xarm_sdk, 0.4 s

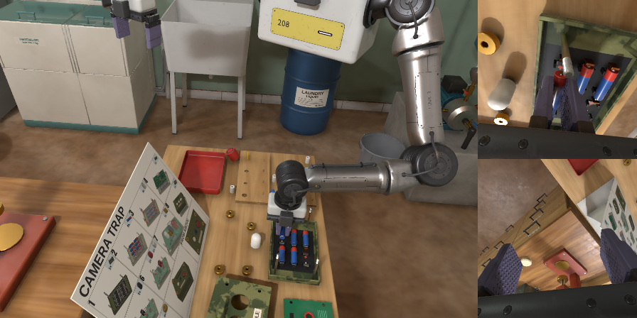R 409 -300 472, 0 0 -100, 0 100 0, 94. L 395 148 53, 0 0 -100, -44 90 0, 13. Base. Camera 1013 372 803, -67 -40 -63, -55 84 4
right.set_servo_cartesian([409.3, -299.7, 472.0, -179.9, 0.0, -180.0])
right.set_gripper_position(850)
left.set_servo_cartesian([394.5, 148.4, 53.5, 179.8, -0.2, -153.8])
left.set_gripper_position(117)
base.move(0.0, 0.0, 0.0)

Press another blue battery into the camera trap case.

right.set_servo_cartesian([409.5, -299.6, 472.0, -180.0, 0.0, -180.0])
left.set_servo_cartesian([394.0, 149.3, 47.2, 179.8, -0.1, -153.7])
left.set_gripper_position(81)
base.move(-0.2, -0.1, 0.0)
